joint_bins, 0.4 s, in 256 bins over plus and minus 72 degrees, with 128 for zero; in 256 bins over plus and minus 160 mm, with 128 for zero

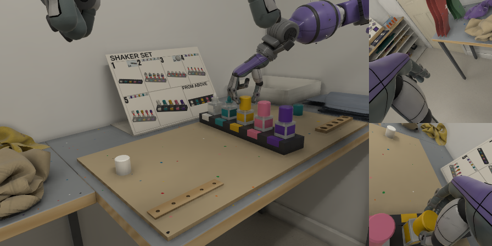R joints 119 103 -108 132 -119 46 -149, 381 -359 118, 0 0 -100, 99 13 0, 29, tips 16 25 123, 24 70 125, 6 70 125, -10 41 64. L joints 106 77 -48 127 73 -102 60, 430 330 331, 0 1 -100, -94 -34 0, 96, tips 15 12 123, 21 -106 124, 4 -106 125, -13 -107 122. Torso joints 437. Base. Camera 388 512 318, 20 -93 -30, -98 -20 -5

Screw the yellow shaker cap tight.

128 124 126 135 107 143 169 37 127 129 128 128 126 128 128 126 127 128 128 124 128 128 128 128 128 128 128 255 128 128 128 128 128 128 128 128 128 128 128 128 128 128 128 128
